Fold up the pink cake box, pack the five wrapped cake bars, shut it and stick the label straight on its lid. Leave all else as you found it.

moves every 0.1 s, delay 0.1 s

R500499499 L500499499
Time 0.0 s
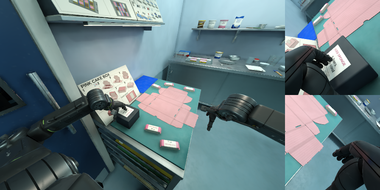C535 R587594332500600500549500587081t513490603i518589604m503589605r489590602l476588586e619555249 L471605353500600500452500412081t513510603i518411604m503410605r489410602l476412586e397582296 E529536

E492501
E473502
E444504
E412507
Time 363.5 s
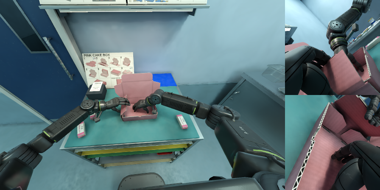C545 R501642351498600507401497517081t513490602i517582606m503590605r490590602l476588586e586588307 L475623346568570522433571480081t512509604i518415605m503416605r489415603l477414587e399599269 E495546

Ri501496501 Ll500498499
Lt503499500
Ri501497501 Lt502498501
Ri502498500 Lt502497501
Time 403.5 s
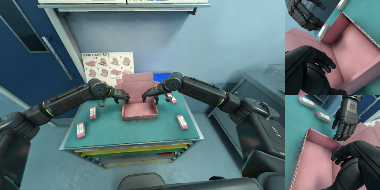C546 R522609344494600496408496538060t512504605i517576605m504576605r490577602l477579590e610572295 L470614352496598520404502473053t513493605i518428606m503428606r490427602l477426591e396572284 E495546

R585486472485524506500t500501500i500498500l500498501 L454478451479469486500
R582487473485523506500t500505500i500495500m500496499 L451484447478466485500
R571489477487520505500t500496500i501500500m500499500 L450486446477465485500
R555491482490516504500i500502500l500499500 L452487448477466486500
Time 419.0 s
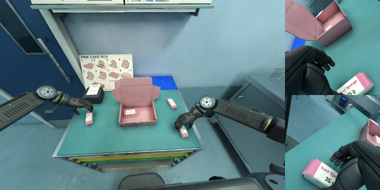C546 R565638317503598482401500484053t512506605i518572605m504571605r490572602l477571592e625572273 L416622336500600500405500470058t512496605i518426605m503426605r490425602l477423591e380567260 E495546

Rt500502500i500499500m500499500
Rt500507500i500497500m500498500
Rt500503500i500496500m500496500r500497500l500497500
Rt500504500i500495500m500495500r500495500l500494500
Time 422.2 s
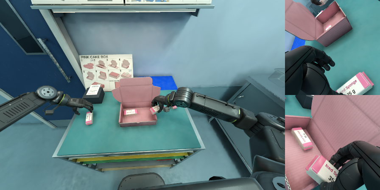C546 R523617341484599496448495585031t513516605i518560605m504560605r490559602l477558591e610581291 L416622336500600500405500470058t512496605i518426605m503426605r490425602l477423591e380567260 E495546

R457528522503534502500e446516534
R467548517503527502500e454519520
R480555509e469521506
R491550503502509500500e481521498
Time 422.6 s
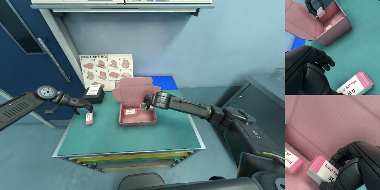C546 R509623349482598504484493598031t513516605i518561605m504560605r490559602l477558591e594587302 L416622336500600500405500470058t512496605i518426605m503426605r490425602l477423591e380567259 E495546

R497538500
R500528499
R500518499
R501511499t500512498i499493499m500497500r500498500
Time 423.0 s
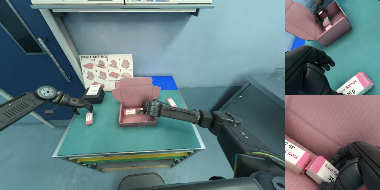C546 R506637350482598507492491599031t513516605i518561605m504560605r490559602l477558591e589594301 L416622336500600500405500470058t512496605i518426605m503426605r490425602l477423591e380567259 E495546

Rt500504500i500498500m500499500r500499500
Rt500499500i501500500m500501500r500501500l500501500
Rt500498500i500501500m500501500r500501500
Rt500498500i500502500m500502500r500503500l500502500
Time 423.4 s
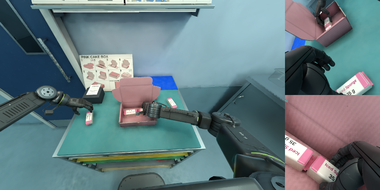C546 R506639350482598507492491599033t513515605i518562606m503561605r489560602l477559592e589594301 L416622336500600500405500470058t512496605i518426605m503426605r490425602l477423591e380567260 E495546

Rt500498500i500502500m500503500r500503500l500503500
Rt500495500i500505500m500506500r500508500l500507500
Ri500505500m500506500r500507500l500510500
Rt500497500
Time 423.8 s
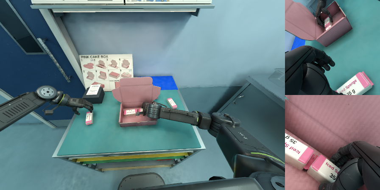C546 R506640350482598507492491599042t513511605i518566606m503565605r489566602l477564592e589594300 L416622336500600500405500470058t512496605i518426605m503426605r490425602l477423591e380567259 E495546

Rm500503500
hold
hold
R501500499t500501500
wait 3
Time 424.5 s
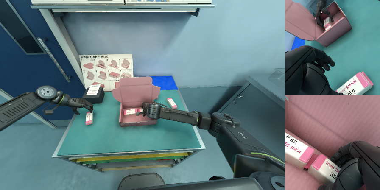C546 R506640350482598507492491599046t513510605i518568606m503569605r489569602l477570592e589594300 L416622336500600500405500470058t512496605i518426605m503426605r490425602l477423591e380567259 E495546

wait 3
R506474499500497500500
R512449498501494499500
R525433495502486498500e535460502
R539434491503478496500m500499500
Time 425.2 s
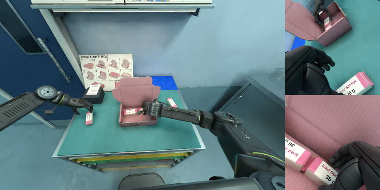C546 R507634350482598507490491599046t513510605i518568606m503569605r489569602l477570592e591592301 L416622336500600500405500470058t512496605i518426605m503426605r490425602l477423591e380567259 E495546

R552449489504471495500
R560466487505466494500t500497500i499503500m500502500r500503500l500503500
R563481488505463494500t500494500i499506500m500506500r500506500l500506500
R562490489506462494500
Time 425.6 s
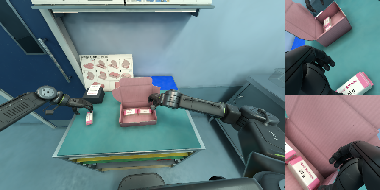C546 R523616347486599507458488590048t513509605i518570606m503570605r489570602l477573592e612575292 L416622336500600500405500470058t512496605i518426605m503426605r490425602l477423591e380567259 E495546

R558495494506462494500
R554498499506462495500
R549501506506462495500
R543502513506462495500
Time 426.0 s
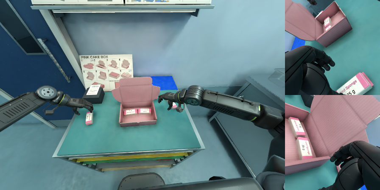C546 R539615345490599507428488568057t513505605i517574606m503574605r489575602l477576591e621567283 L416622336500600500405500470058t512496605i518426605m503426605r490425602l477423591e380567260 E495546

R536505518506462495500
R530506523507462495500
R523508528507462495500
R519510532507461494500
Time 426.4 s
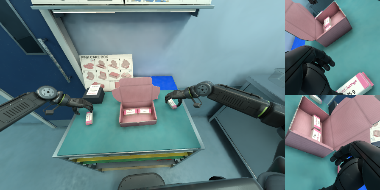C546 R552617350493599510406490533057t513504605i517574606m503575605r489575602l477576591e622566282 L416622336500600500405500470058t512496605i518426605m503426605r490425602l477423591e380567260 E495546

R516512534506461494500
R514512534506462494500e463509542
R511510530505468495500e464505538
R509508524505474495500e468500533
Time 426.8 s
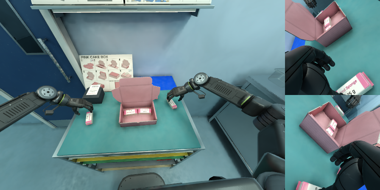C546 R557621361494599513401495491057t513504605i517574606m503575605r489575602l477576591e613570293 L416622336500600500405500470058t512496605i518426605m503426605r490425602l477423591e380567259 E495546

R506505515e479498520
R503502507502491497500
hold
hold
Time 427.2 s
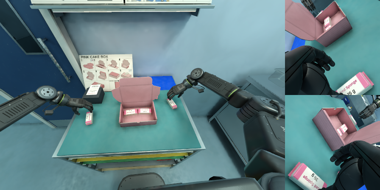C546 R560623367494599516405499468057t513504605i517574606m503575605r489575602l477576591e605569301 L416622335500600500405500470058t512496605i518426605m503426605r490425602l477423591e380567259 E495546

hold
hold
R501499499
hold
L501500499
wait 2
R500499499 L500520499500499500500
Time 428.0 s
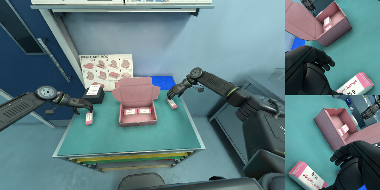C546 R560623367495599516405500467057t513504605i517574606m503575605r489575602l477576591e605569301 L416622335500600500405500470058t512496605i518426605m503426605r490425602l477423591e380567259 E495546

L499539498e504510505
L499548498
R500499499 L499544498t500499500i500502500m500503500r500502500l500503501
L500532499t500496500i500505500m500505500r500504500l500505501
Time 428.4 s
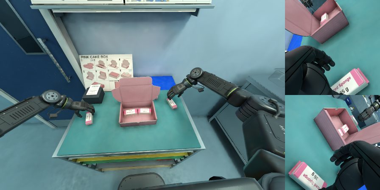C546 R560622367495599516405500467057t513504605i517574606m503575605r489575602l477576591e605569301 L416633335501600500405500469058t512496605i518426605m503426605r490425602l477423591e381570261 E495546

L500521498m500505500r500504500
Lt500496500i500504500r500504500l500503500
L500504499t500497500
Lt500497500i500502500m500502500
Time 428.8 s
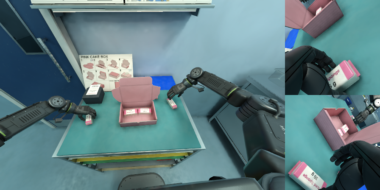C546 R560622367495599516405500467057t513504605i517574606m503575605r489575602l477576591e605569301 L416640335501600500405500469048t512492605i518431605m503431606r490430602l477429592e382572262 E495546

Lt500499500i500502500m500503500r500502500l500501500
Lt500496500i500505500m500505500r500505500l500504500
Li500505500m500505500
Lt500496500i500505500m500506500r500505500l500503500
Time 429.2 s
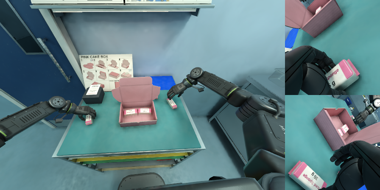C546 R560622367495599516405500467057t513504605i517574606m503575605r489575602l477576591e605569301 L416640335500600500405500469043t512490605i518434605m503434606r490432602l477431592e382572262 E495546

Lt500495500i500505500m500506500r500505500l500503500
Li500505500m500506500r500506500l500503500
Lt500500499i500505500m500501500r500506500l500503500
Lt500497499i500501499m500502499r500507500l500505500
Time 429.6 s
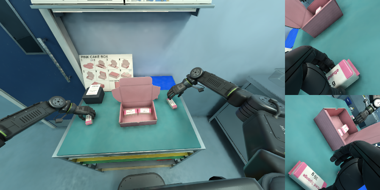C546 R560622367495599516405500467057t513504605i517574606m503575605r489575602l477576591e605569301 L416640335500600500405500469033t512486605i518440606m503440606r490440603l477436592e382572262 E495546

Lt501490499i500503499m500502499l500508500
Lt501483498i500505499m500504499r500502499
Lt501482497i500507499m500504499r500503499
Lt500483496i499509498m500505498l500502500
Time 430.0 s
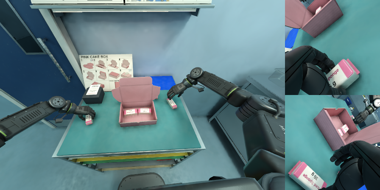C546 R560622367495599516405500467057t513504605i517574606m503575605r489575602l477576591e605569301 L416640335500600500405500469032t514485605i518440605m503441605r490442603l477443592e382572262 E495546

Lt499484496m500506498r500503499
hold
Lt498484497i500509498l500502499
hold
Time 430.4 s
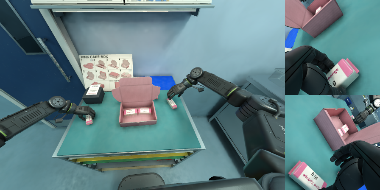C546 R560622367495599516405500467057t513504605i517574606m503575605r489575602l477576591e605569301 L416640335500600500405500469031t514485604i517441605m503442605r489443602l477444592e382572262 E495546

hold
L505474499500497501500m501504499l501500500
L511450499500494501500
L526435499499486501500
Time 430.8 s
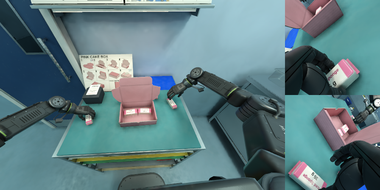C546 R560622367495599516405500467057t513504605i517574606m503575605r489575602l477576591e605569301 L416639335500600500405500468031t514485605i517441605m503442605r489443602l477444591e382572261 E495546

L540437498498478501500
L554453499498471501500t497483497r500502500l499500500
L563470499498466501500
L568484499498464501500
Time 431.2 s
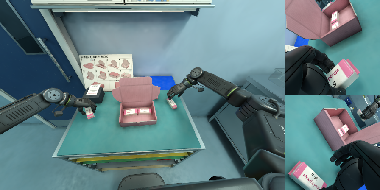C546 R560622367495599516405500467057t513504605i517574606m503575605r489575602l477576591e605569301 L426620336498600498413497450031t513485605i517441605m504442605r489443602l477444592e380565259 E495546

L570492499498462500500e513503530
L571495499498462500500
L571496500499462500500
L571496500499461500500
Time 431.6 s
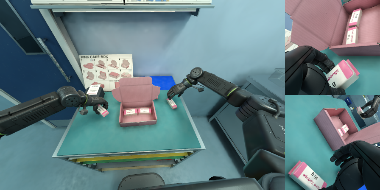C546 R560622367495599516405500467057t513504605i517574606m503575605r489575602l477576591e605569301 L450617335497600493444493418031t511485605i517441605m504442605r489442603l476443592e385567270 E495546

L571497500499461500500e548510562
L571501500499461501500t500483497i500507499r501504499l501501500e558499567
L569510500499462501500e567480569
L557530500499468502500e565476559
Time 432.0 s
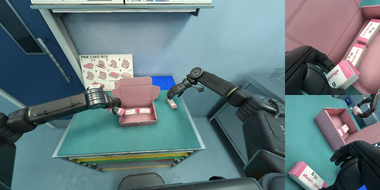C546 R560623367495599516405500467057t513504605i517574606m503575605r489575602l477576591e605569301 L473617336500600490482490402031t512485605i517441605m504442605r489442603l477443592e401568290 E495546

L541548500500476502500e559480545
L523553499500485501500e544487529
L509547499e529493517
L502535499e517498509
